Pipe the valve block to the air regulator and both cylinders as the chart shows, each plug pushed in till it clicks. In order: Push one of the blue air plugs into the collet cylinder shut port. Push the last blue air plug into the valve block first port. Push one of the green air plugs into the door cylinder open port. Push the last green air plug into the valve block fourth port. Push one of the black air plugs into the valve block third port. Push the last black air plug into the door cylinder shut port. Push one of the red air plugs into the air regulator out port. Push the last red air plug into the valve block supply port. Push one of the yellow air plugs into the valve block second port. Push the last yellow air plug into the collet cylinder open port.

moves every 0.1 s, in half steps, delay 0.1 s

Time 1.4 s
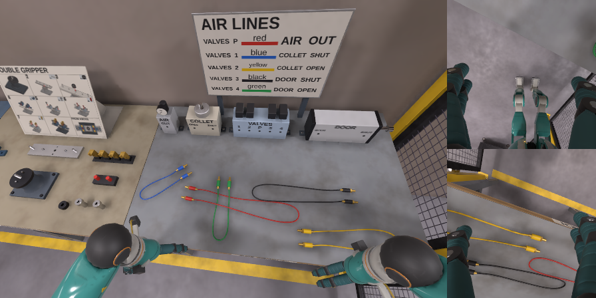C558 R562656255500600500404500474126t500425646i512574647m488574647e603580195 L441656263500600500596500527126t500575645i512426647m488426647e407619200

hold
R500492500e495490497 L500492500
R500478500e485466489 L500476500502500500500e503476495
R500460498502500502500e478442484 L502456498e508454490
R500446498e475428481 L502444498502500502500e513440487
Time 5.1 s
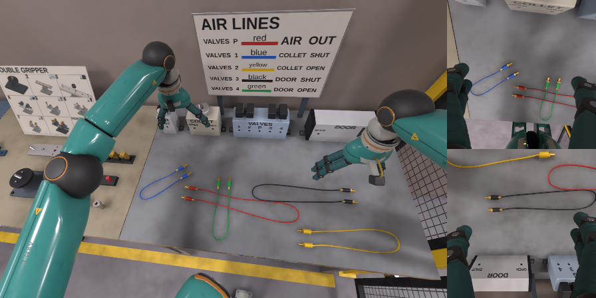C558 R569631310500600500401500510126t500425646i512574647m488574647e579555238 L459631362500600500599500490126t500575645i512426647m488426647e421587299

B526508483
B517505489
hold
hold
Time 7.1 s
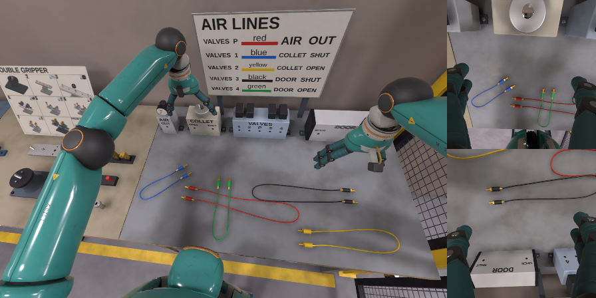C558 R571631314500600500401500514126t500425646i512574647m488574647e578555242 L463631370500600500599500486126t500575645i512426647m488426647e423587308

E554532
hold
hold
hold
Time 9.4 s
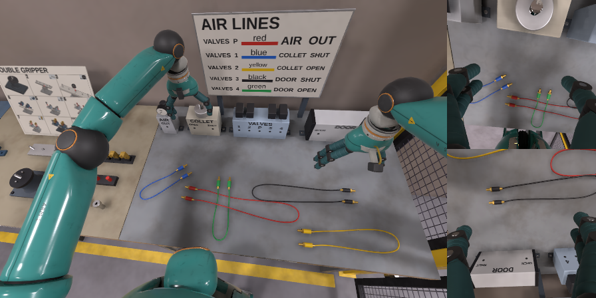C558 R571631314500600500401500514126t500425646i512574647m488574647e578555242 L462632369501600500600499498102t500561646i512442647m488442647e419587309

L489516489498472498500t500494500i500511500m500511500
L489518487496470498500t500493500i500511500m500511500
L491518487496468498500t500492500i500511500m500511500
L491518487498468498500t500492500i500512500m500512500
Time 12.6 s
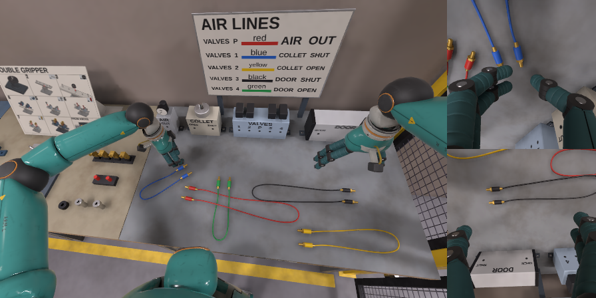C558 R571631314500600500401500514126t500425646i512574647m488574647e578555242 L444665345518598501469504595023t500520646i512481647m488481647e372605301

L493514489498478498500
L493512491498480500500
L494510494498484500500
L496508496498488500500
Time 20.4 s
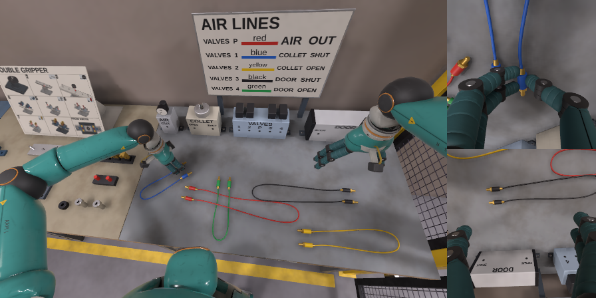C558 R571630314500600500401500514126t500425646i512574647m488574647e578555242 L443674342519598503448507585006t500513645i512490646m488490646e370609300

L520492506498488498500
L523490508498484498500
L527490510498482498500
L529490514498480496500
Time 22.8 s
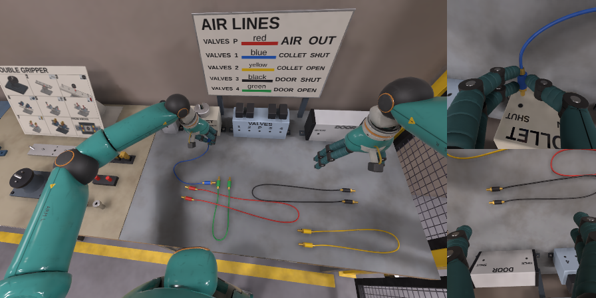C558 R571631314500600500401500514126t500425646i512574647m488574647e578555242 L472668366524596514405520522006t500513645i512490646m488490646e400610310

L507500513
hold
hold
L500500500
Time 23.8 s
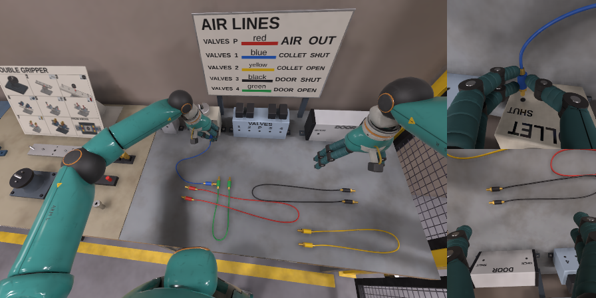C558 R571631314500600500401500514126t500425646i512574647m488574647e578555242 L474668369524596514405520522006t500513645i512490646m488490646e405610310

L502500506
L501500508502498500500
L499500508
L500500506
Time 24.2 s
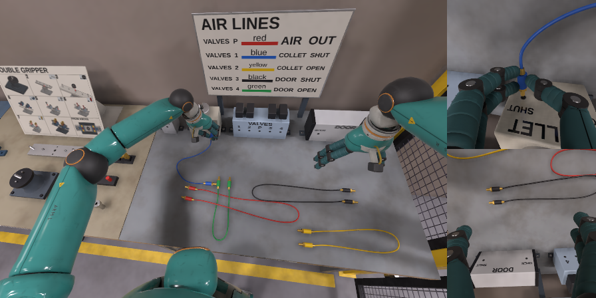C558 R571631314500600500401500514126t500425646i512574647m488574647e578555242 L474668371524596515404520521006t500513645i512490646m488490646e406610311

L502500506
L502498506
hold
L500500504
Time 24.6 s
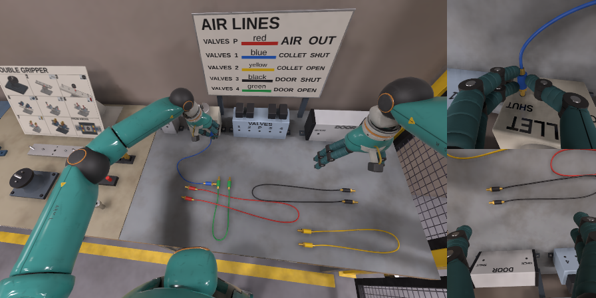C558 R571631314500600500401500514126t500425646i512574647m488574647e578555242 L474668372523596515404520521006t500513645i512490646m488490646e407610311

hold
L502500506
L502500506
L502500506
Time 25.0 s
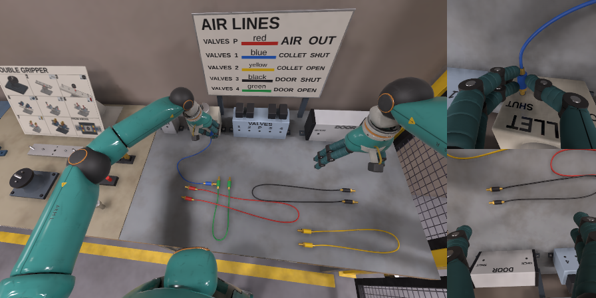C558 R571630314500600500401500514126t500425646i512574647m488574647e578555242 L474668373523596515404520521006t500513645i512490646m488491646e408610311

L500500506t500496499i500505498
L500500500
Lt500495499
hold
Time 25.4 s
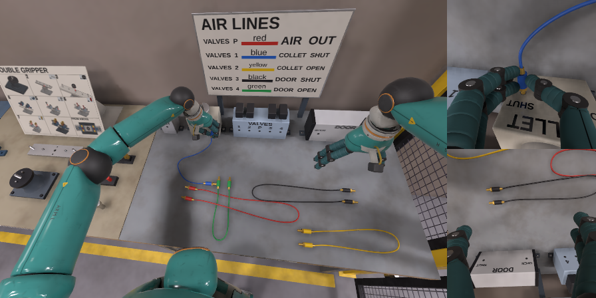C558 R571630314500600500401500514126t500425646i512574647m488574647e578555242 L474667373523596515404520521006t500514645i512490646m488491646e408610311

hold
Lt500495498
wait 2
L500496502
L500494504
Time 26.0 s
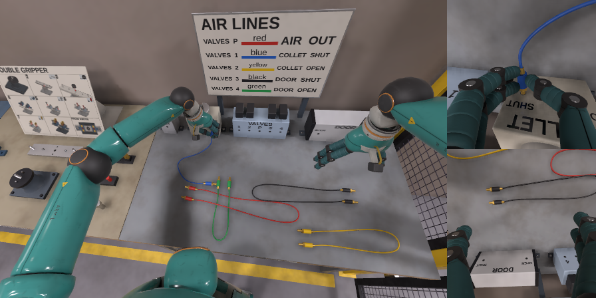C558 R571631314500600500401500514126t500425646i512574647m488574647e578555242 L474668373523596515404520521006t500513645i512490646m488491646e408609311

L500496506
Lm500502499
L502500506
L502500506m500501500
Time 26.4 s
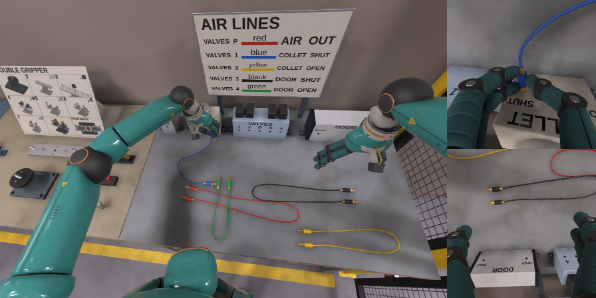C558 R571630314500600500401500514126t500425646i512574647m488574647e578555242 L474667373523596515404520521005t500513645i512490646m488492646e409609311

hold
L500500506
hold
hold
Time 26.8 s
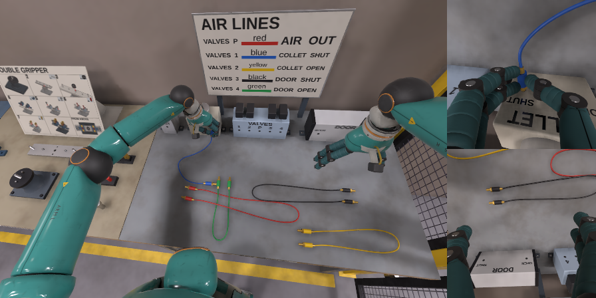C558 R571630314500600500401500514126t500425646i512574647m488574647e578555242 L474667374523596515404520521005t500513645i512490646m488492646e409609311

hold
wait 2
L502504504
L502504502
L500506502
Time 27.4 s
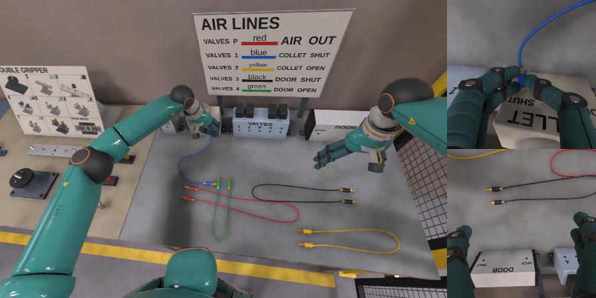C558 R571630314500600500401500514126t500425646i512574647m488574647e578555242 L474667374523596515404520521005t500513645i512490646m488492646e409609311

L500506502
hold
L502504502
hold
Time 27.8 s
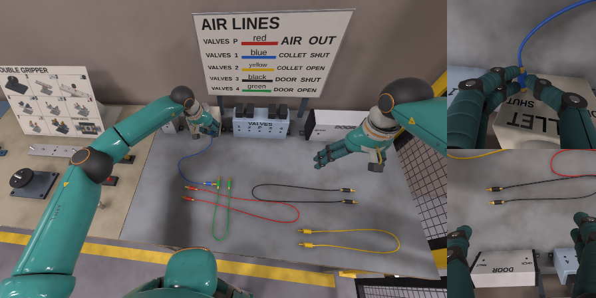C558 R571630314500600500401500514126t500425646i512574647m488574647e578555242 L474667374523596515404520521004t500513645i512490646m488492646e409609311

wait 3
L500504504
L502504506
hold
L501502508
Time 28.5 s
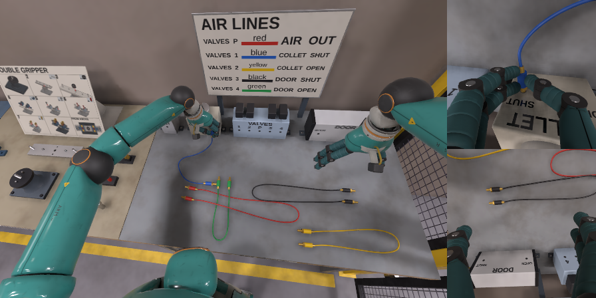C558 R571630314500600500401500514126t500425646i512574647m488574647e578555242 L474668374523596515404520521004t500512645i512490646m488492646e410610311

hold
L501502510
L501504512
hold
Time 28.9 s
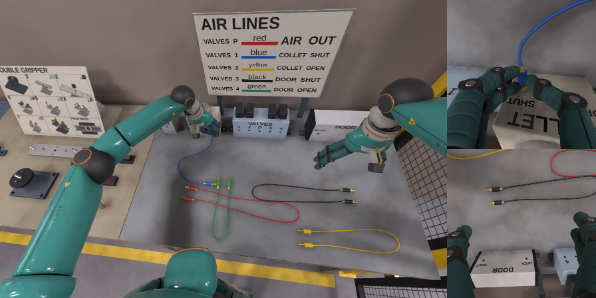C558 R571630314500600500401500514126t500425646i512574647m488574647e578555242 L474667374523596515404520521005t500512645i512490646m488492646e410610311

L501504508
Li500507498
L502506506
hold
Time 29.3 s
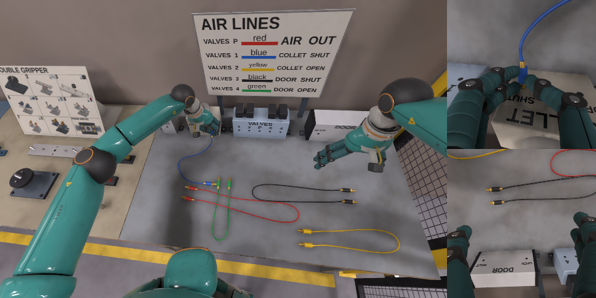C558 R571631314500600500401500514126t500425646i512574647m488574647e578555242 L475667375523596515404520521004t500512645i512490646m488492646e412609311

L502504504
hold
L502506504
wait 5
L502504502
L500504500
hold
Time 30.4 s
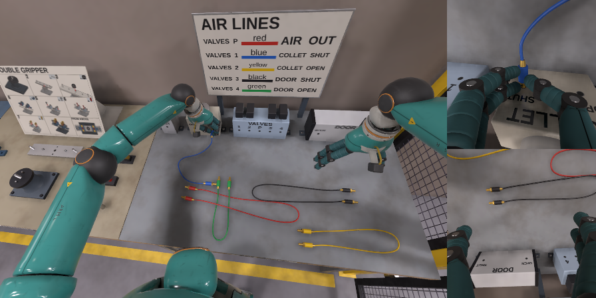C558 R571630314500600500401500514126t500425646i512574647m488574647e578555242 L475667376523596515404520521003t500512645i512490646m488492646e412609311

hold
hold
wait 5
L500504498
Lt500498499i500505498
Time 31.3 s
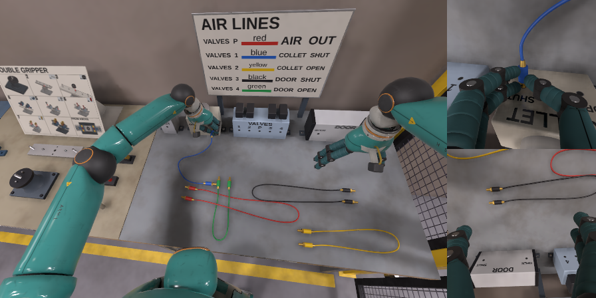C558 R571630314500600500401500514126t500425646i512574647m488574647e578555242 L475667375523596515404520521003t500512645i512491646m488492646e411609311

L500504498t500499500i500501500
Lt500501500i500499500m500499500
Lt500502500i500497500m500497500
Lt500503500i500496500m500496500
Lt500505500i500495500m500495500
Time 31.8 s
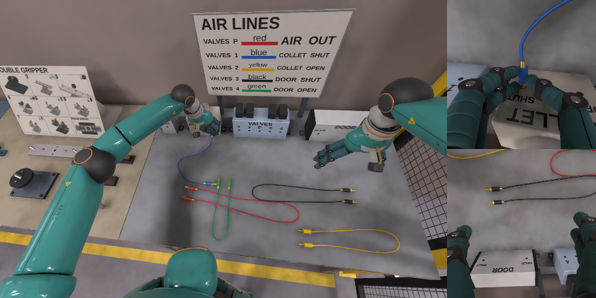C558 R571631314500600500401500514126t500425646i512574647m488574647e578555242 L474667375523596515404520521008t500514645i512488646m488491646e411609311

Lt500507500i500493500m500492500
Lm500493501
Lt500502501i500497500
hold
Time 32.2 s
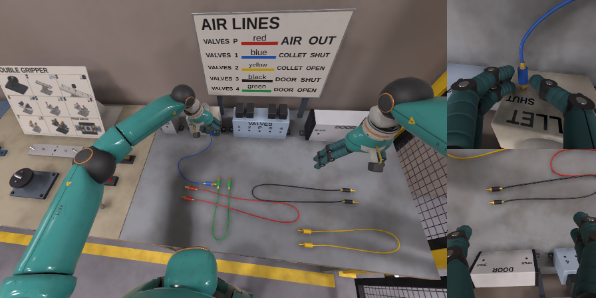C558 R571630314500600500401500514126t500425646i512574647m488574647e578555242 L475667375523596515404520521021t500520645i512482646m488483647e411609311

hold
Lt500499500m500499500
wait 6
L500502500
hold
hold
hold
L500502498
L500502498498498500500
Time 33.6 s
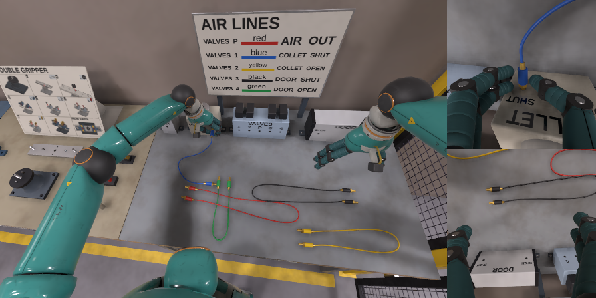C558 R571630314500600500401500514126t500425646i512574647m488574647e578555242 L475668375523596515404520521020t500519646i512482646m488482647e411610311

L498504498496496500500
L500502496496496500500
L500504496496496502500
L500504496496496502500
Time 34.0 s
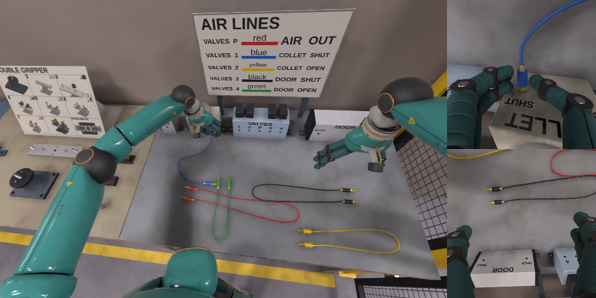C558 R571631314500600500401500514126t500425646i512574647m488574647e578555242 L474668374523596513404521518020t500519646i512482646m488482647e412610311

L500504496496496500500
L500502496496496500500
hold
L500500500
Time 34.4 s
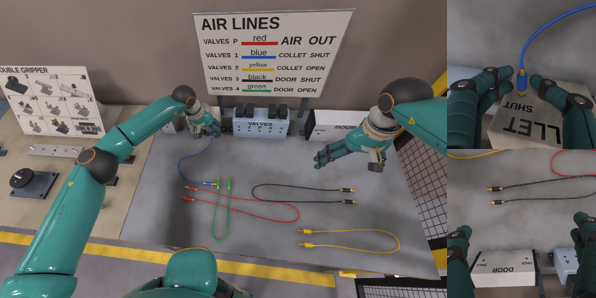C558 R571631314500600500401500514126t500425646i512574647m488574647e578555242 L474669374522597511403521514020t500519646i512482646m488482647e412610311

Lt500495500i500504500m500504500
Li500505500m500505500
Lt500495500m500505500
Lt500495500i500505500m500505500
